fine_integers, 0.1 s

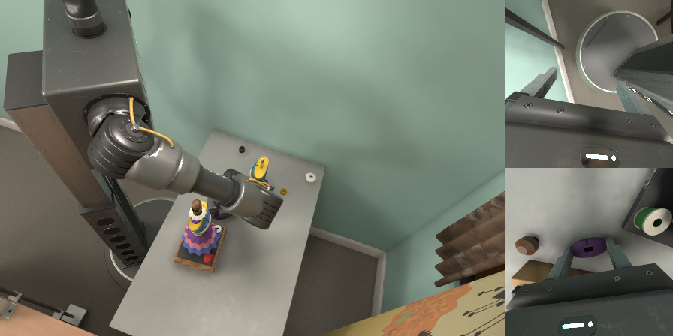R 307 -170 755, 0 1 -100, 100 -7 0, 61. L 44 164 670, 30 -22 -93, -86 -48 -16, 110. Base. Camera 153 -683 1967, 24 48 -84, 95 -30 9
30672,-17023,75511,-22944,-21361,-4,6129,4433,16402,66964,26108,-15900,5776,11000,0,0,0

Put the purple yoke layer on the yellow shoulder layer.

30741,-17015,77852,-22955,-21364,-20,5829,4429,16403,66965,26108,-15900,5777,11000,0,-1,2
